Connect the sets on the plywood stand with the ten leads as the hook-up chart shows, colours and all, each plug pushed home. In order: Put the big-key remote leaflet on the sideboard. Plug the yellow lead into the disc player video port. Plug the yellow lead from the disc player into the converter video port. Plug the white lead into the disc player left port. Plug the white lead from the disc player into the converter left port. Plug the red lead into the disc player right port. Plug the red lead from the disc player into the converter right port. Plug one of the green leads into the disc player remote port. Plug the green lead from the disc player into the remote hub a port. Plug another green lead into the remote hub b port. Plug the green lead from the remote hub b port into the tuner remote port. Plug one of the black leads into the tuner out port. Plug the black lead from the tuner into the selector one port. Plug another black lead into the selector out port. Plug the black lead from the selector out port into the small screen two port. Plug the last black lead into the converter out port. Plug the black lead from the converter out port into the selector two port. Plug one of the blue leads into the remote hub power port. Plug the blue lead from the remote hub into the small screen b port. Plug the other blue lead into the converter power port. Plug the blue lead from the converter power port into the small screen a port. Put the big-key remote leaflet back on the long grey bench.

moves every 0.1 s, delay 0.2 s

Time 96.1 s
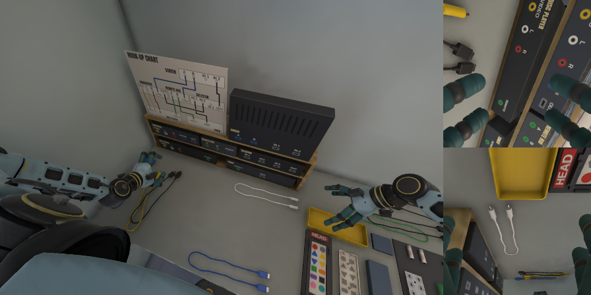C549 R592651311454587519463501407112t519434631i519566631m481566631r481434631e616575230 L438646354525552582494416555054t519535618i519465618m481465618r481535618e388554289 E526549

L501499499508513519500t500502503
L501500499508512519500t500503506i500496506m500497506r500504506
L500500499509511520500t500502504m500498504
L500500499509510520500t500503505i500497506m500497506r500503506
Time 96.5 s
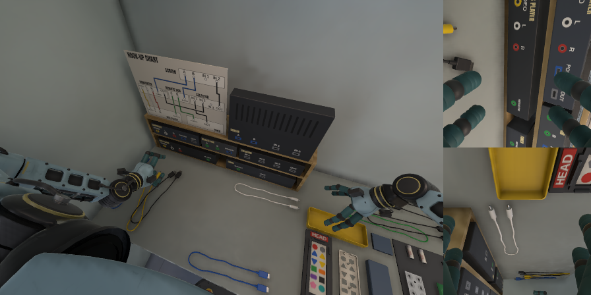C549 R592651311454587519463501407112t519434631i519566631m481566631r481434631e616575230 L439646354526550583523414545064t519540623i519460623m481460623r481540623e388555289 E526549

L499500499509510520500t500502504
L499500499509510520500t500503505i500497505m500497505r500503505
L500500499509510520500
L500500499509510521500t500503502i500497502m500497502r500503502
